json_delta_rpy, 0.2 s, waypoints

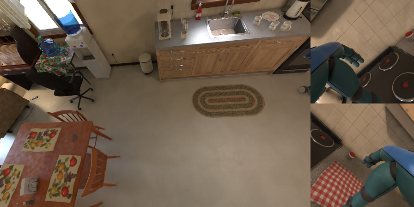R 577 -151 1214, 26 0 -97, 97 0 26, 96, tips 15 -12 123, 21 106 124, 4 106 125. L 577 150 1212, 42 0 -91, -91 0 -42, 81, tips 15 1 124, 21 -95 126, 4 -95 126. Base. Camera -934 2519 2206, 46 10 -88, -2 -99 -12

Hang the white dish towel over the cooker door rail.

{"right": {"position": {"x": 0.0, "y": -0.5, "z": -10.5}}, "left": {"position": {"x": 0.4, "y": 0.4, "z": -11.5}, "grip": 0.84, "thumb": {"thumb_x": 0.1, "thumb_y": -0.2, "thumb_z": 0.0}, "index": {"index_x": 0.0, "index_y": -0.4, "index_z": 0.2}, "middle": {"middle_x": 0.1, "middle_y": -0.4, "middle_z": -0.1}}, "base": {"forward": 0.0, "left": 0.1, "turn_left": 0.0}}
